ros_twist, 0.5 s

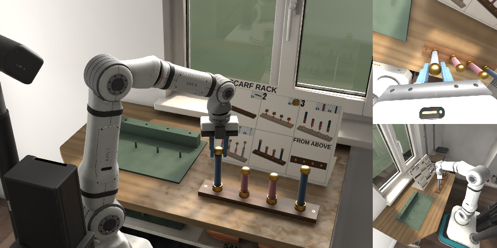R 399 -238 163, 0 0 -100, 37 -93 0, 29. Base. Camera -860 -609 1038, 81 31 -51, 35 -94 -1

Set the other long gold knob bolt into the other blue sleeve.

twist: {linear: {x: 0.000, y: 0.000, z: 0.000}, angular: {x: 0.00, y: 0.00, z: -0.70}}
gripper: {position: 0.024}
cmd_vel: {linear: {x: 0.000, y: 0.000}, angular: {z: 0.000}}
